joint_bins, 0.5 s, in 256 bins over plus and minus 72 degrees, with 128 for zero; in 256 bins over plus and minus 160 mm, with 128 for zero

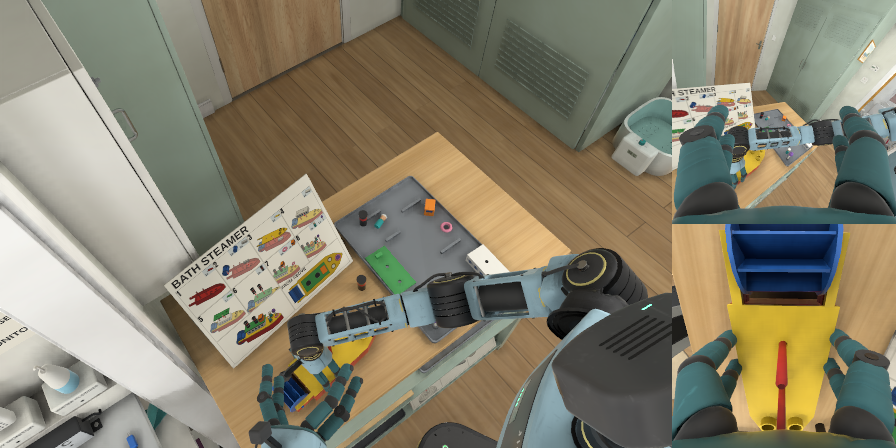R joints 42 -1 -50 51 30 -84 57, 514 -45 45, -1 -2 -100, 94 -33 0, 93, tips 19 -55 131, 19 54 132, -19 53 133, -19 -56 132. L joints 21 50 -8 131 -73 54 -97, 416 75 493, 25 -95 -18, -87 -30 38, 112, tips 19 66 131, 19 -66 131, -19 -66 131, -19 66 131. Torso joints 851. Base. Camera 254 215 1241, 28 -45 -85, -89 -45 -6

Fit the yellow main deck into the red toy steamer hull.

128 128 128 128 128 128 128 177 128 128 128 128 128 128 128 128 128 128 128 128 128 128 128 128 128 128 128 255 128 128 128 128 128 128 128 128 128 128 128 128 128 128 128 128
